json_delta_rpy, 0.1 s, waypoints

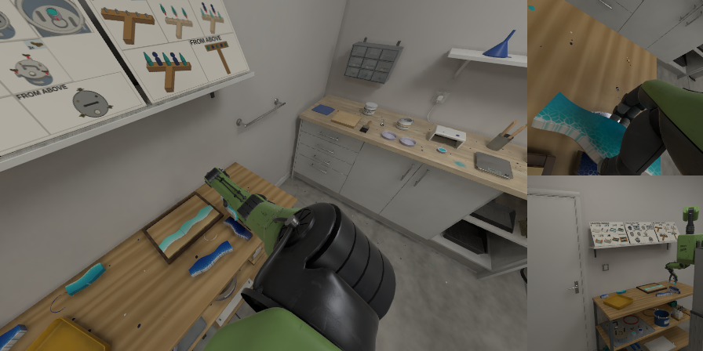R 502 -413 951, 2 32 -95, -46 -84 -29, 49, tips 14 14 124, 23 78 125, 6 78 125, -10 43 55. Base. Head -57 46. Camera 94 -68 1698, 38 -59 -72, -84 -54 0

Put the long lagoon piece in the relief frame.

{"arm": {"position": {"x": 53.6, "y": 42.1, "z": 18.2}, "rotation": {"roll": 4.4, "pitch": -5.1, "yaw": 21.9}, "grip": 0.36, "thumb": {"thumb_x": 2.3, "thumb_y": 34.9, "thumb_z": -8.9}, "index": {"index_x": -1.3, "index_y": -17.1, "index_z": -3.3}, "middle": {"middle_x": -0.2, "middle_y": -16.8, "middle_z": -5.0}, "ring": {"ring_x": 0.0, "ring_y": -0.8, "ring_z": 0.7}}, "head": {"pan": 0.2, "tilt": 0.0}}
